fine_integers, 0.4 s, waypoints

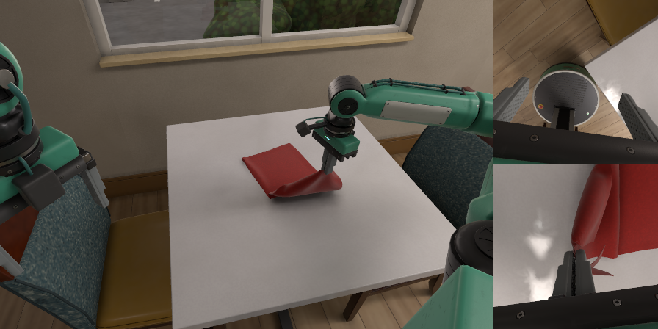R 372 -511 904, 1 0 -100, 86 -51 1, 2. L 567 17 1112, 0 0 -100, 0 -100 0, 110. Camera 242 79 1428, 40 -62 -67, -84 -54 0
37153,-51071,90399,27198,15594,85,197,56696,1680,111246,-31400,-24,48,11000

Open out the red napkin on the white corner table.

30534,-47377,82327,27270,15627,-23,0,56705,1678,111165,-31408,-18,28,11000
